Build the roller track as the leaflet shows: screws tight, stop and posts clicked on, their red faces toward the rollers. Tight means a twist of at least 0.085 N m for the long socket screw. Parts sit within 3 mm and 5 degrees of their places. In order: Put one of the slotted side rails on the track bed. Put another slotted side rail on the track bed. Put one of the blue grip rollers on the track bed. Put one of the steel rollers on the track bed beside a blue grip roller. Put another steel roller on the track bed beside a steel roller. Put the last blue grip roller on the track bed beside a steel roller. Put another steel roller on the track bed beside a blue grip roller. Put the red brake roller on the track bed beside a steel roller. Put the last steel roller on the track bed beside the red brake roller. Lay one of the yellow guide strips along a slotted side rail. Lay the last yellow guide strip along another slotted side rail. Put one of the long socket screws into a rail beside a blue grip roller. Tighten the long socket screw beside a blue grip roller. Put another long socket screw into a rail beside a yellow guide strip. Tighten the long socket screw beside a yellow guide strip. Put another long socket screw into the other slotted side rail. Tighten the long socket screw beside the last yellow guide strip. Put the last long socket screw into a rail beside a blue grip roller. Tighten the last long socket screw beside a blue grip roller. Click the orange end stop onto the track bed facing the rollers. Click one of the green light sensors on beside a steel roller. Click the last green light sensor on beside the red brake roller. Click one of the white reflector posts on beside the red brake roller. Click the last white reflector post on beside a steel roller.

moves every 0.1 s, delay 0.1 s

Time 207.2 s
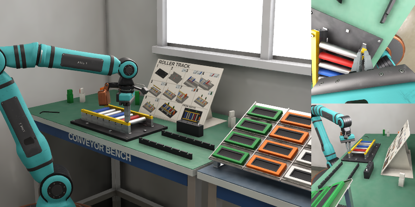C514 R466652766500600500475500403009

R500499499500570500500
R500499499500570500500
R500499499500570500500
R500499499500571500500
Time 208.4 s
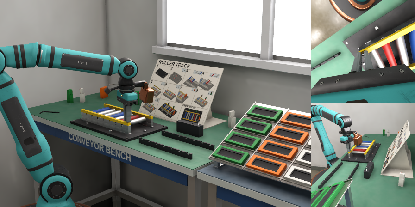C514 R466652766500600500461500592009

R500499499500570500500
R500499499499570500500
R500499499499570500500
R500499499499569500500
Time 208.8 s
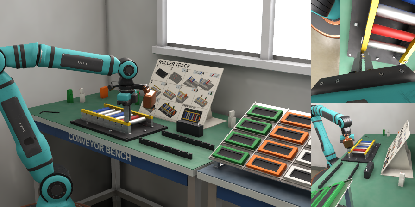C514 R466652766500600501542500591009

R500499499500569500500
R500499499500569500500
R500499499500570500500
R500499499499570500500
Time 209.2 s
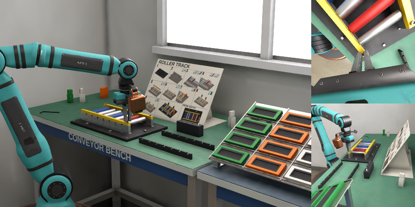C514 R466652766500600501595500530009

R500499499499569500500
R500499499500569500500
R500499500500569500500
R500499500500566500510
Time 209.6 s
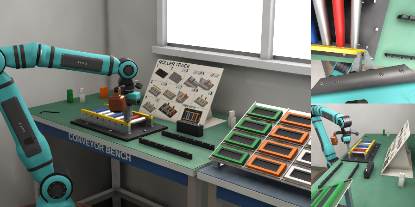C514 R466652766500600500587500450009

R500499500500546500508
R499499499500524500500
hold
R499499499500497500500
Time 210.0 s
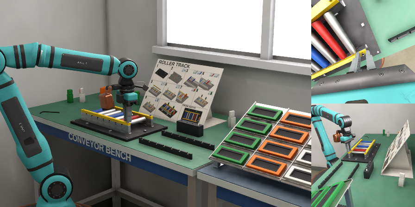C514 R466652766500600500551500414017

R500500500500477500500
R500500500500455500500
R499500500500438500500
R499499500500431500500
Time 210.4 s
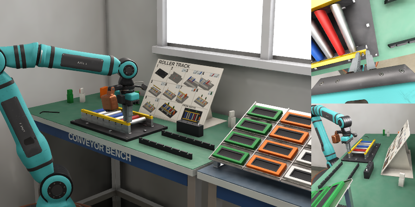C514 R466652766500600500575500434017

R499499500500430500500
R499499500500430500500
R499499499500431500500
R499499499500431500500
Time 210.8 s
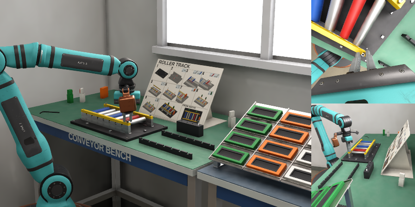C514 R466652766500600500599500511017

R500499499500431499500
R500499500500431499500
R499499500500431499500
R499499500500431500500
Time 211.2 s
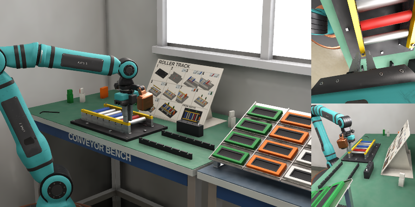C514 R466652766500600500559500580017

R499499500500430500500
R500499499500430500500
R499499499500430500500
R499499499500431500500
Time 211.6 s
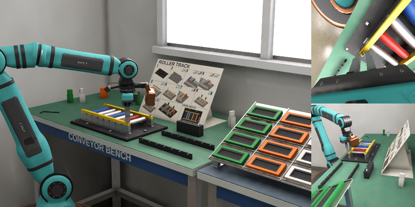C514 R466652766500600500480500598017

R499499500501431500500
R500499500501431500500
R500500500500431500500
R500500499500431500500
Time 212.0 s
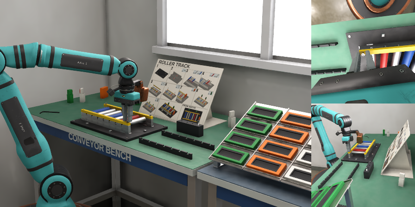C514 R466652766500600500414500552017

R499500499500431500500
R499499499500431500500
R499499500500431500500
R499499500500430500500
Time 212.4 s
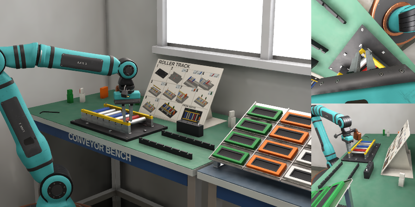C514 R466652766501600500404501472017

R500499500500430500500
R500499500500430500500
R500499500499431500500
R499499500499435500483
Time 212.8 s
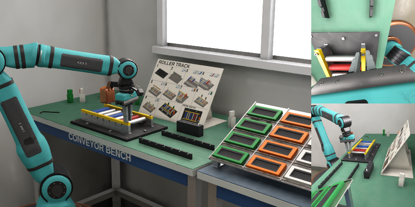C514 R466652766500600501456501410017

R499499499499454500500
R499499499500476500500
hold
hold
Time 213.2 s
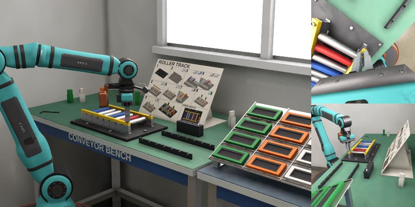C514 R466652766500600500506500400008

hold
R499499499500523500500
R499499499500546500500
R499499499500564500500
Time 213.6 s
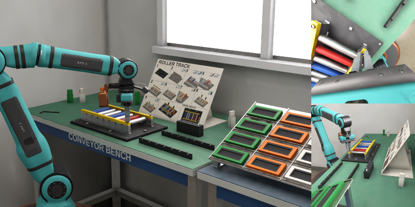C514 R466652766500600500494500400008

R499499499500569500500
R499499500500570500500
R499499500501570500500
R499499500501570500500
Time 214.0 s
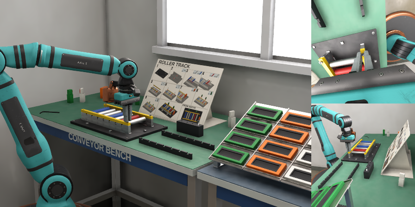C514 R466652766500600500431500428008

R500499500501570500500
R500499500500569500500
R500499500500569500500
R500499500500569500500
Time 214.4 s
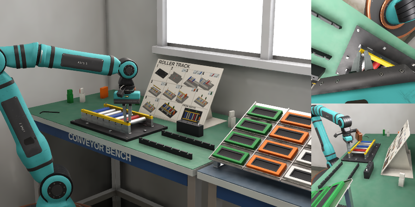C514 R466652766500600500401500514008

R500499500500570499500
R500499500500570499500
R500499500500569499500
R500499500500569499500
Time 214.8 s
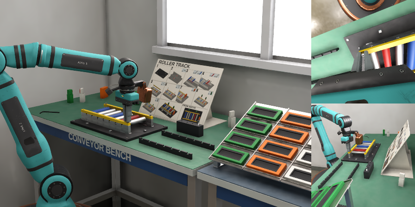C514 R466652766499600500444500583008

R500499499500569499500
R500499499500569499500
R500499499500569500500
R500499499500569500500
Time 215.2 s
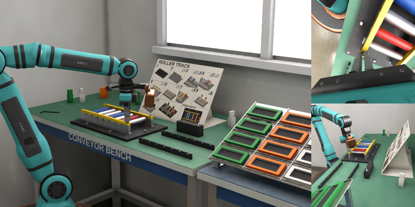C514 R466652766500600500512500599008

R500499499500570500500
R500499499499570500500
R500499499499569500500
R500499499499569500500
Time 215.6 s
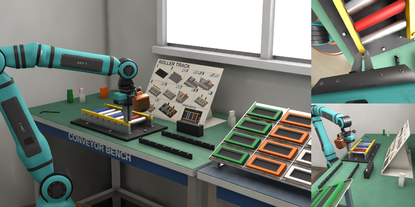C514 R466652766500600500587500549008

R500499499500569500500
R500499499500569500500
R500499499500569500500
R500499499500569500500
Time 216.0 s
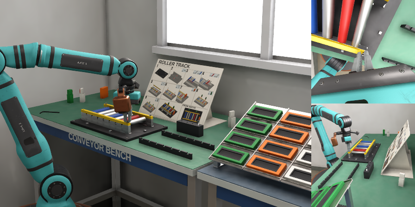C514 R466652766500600500595500469008

R500499499500566500510
R499499499500547500509
hold
hold
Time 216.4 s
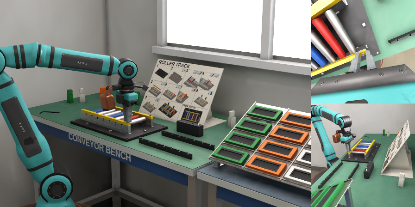C514 R466652766500600500553500415017

R500500500500497500500
R500500500500477500500
R500499500500455500500
R499499500500438500500
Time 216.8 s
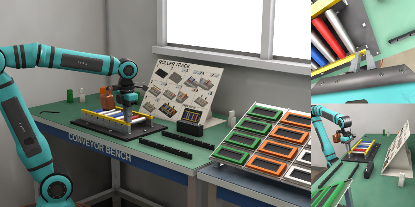C514 R466652766500600500562500421017

R499499500500432500500
R499499500500430500500
R499499499500430500500
R499499499500430500500
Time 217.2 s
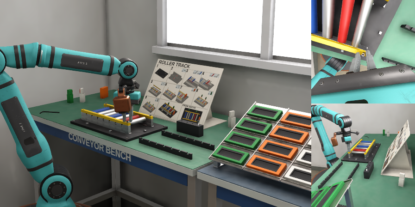C514 R466652766500600500599500490017

R499499499500431499500
R500499500500431499500
R500499500500431499500
R499500500500430500500
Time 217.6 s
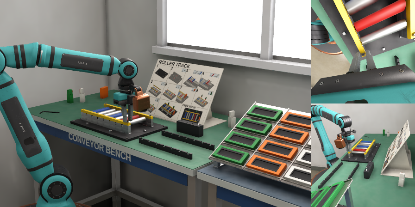C514 R466652766500600500575500566017

R499500499500430500500
R499499499500431500500
R500499499500431499500
R499499500500431500500
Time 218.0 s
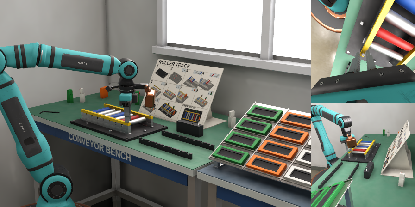C514 R466652766500600500501500600017

R499499500500431500500
R499499500500431500500
R500499499501431500500
R500499499501430500500
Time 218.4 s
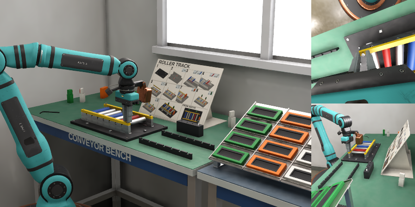C514 R466652766500600499427501568017

R500499499500430500500
R499499500500431500500
R499499500500431500500
R499500500500431501500
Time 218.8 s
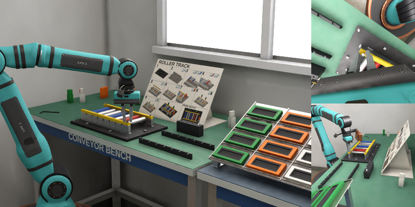C514 R466652766501600500400501492017

R500500500500431500500
R500499500500431500500
R499499499500431500500
R499499499499430500500
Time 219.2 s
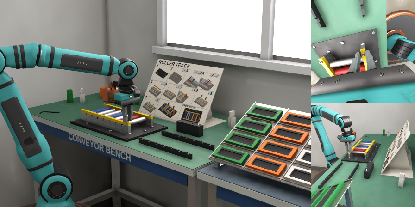C514 R466652766500600501438501421017

R499499499499434500483
R500499500500453500500
R500499500500476500500
hold
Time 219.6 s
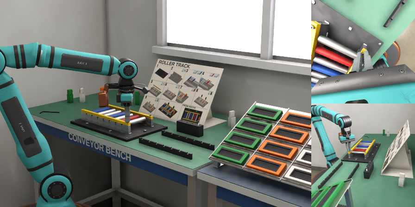C514 R466652766500600500504500400008

hold
hold
R499499499500524500500
R499499499500546500500
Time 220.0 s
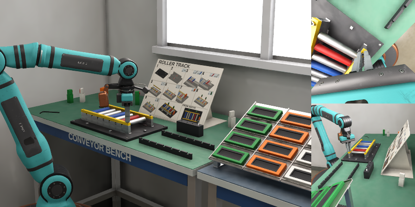C514 R466652766500600500506500400008

R499499499500564500500
R499499499500568500500
R499499500500570500500
R499499500500570500500
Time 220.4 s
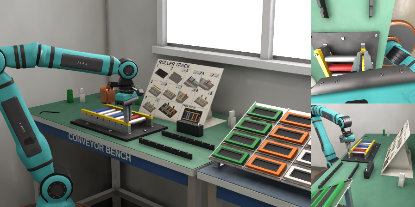C514 R466652766500600500439500421008

R499499500500570500500
R500499500501569500500
R500499500501569500500
R500499500501569499500
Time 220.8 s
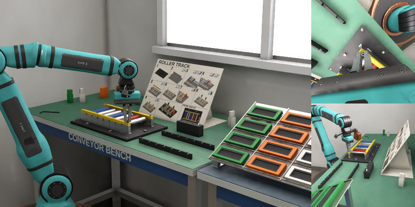C514 R466652766500600500402500483008

R500499500500570499500
R500499500500570499500
R500499500500569500500
R500499500500569500500
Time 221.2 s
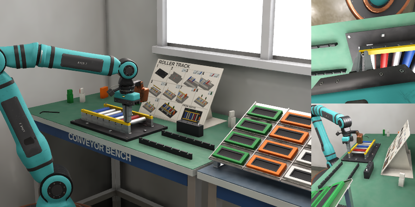C514 R466652766500600500421500561008

R500499500500569500500
R500499499500570499500
R500499499499569499500
R500499499499569500500
